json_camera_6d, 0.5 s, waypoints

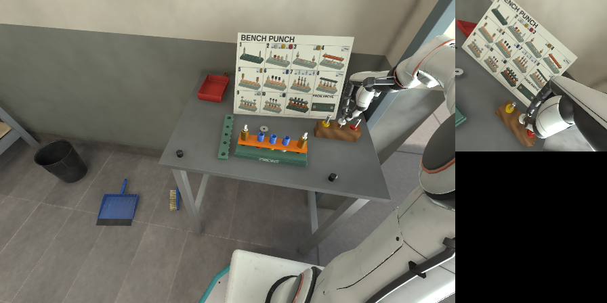R 414 -132 731, 0 63 78, -6 -78 63, 0, tips 21 52 176, 23 80 178, 9 64 89, -14 60 80, -31 60 72. Base. Camera 597, 0 -63 -78
{"arm": {"position": [0.414, -0.132, 0.731], "rotation": [-0.998, 0.049, -0.042, -0.065, -0.777, 0.626], "gripper": 0.000, "thumb": [0.021, 0.052, 0.176], "index": [0.023, 0.080, 0.178], "middle": [0.009, 0.064, 0.089], "ring": [-0.014, 0.060, 0.080], "little": [-0.031, 0.060, 0.072]}, "base": [0.000, 0.000, 0.000]}

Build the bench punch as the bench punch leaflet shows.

{"arm": {"position": [0.399, -0.186, 0.655], "rotation": [-0.997, 0.055, -0.048, -0.073, -0.777, 0.626], "gripper": 0.000, "thumb": [0.022, 0.062, 0.174], "index": [0.024, 0.071, 0.175], "middle": [0.009, 0.064, 0.089], "ring": [-0.015, 0.060, 0.080], "little": [-0.031, 0.060, 0.072]}, "base": [0.000, 0.000, 0.000]}
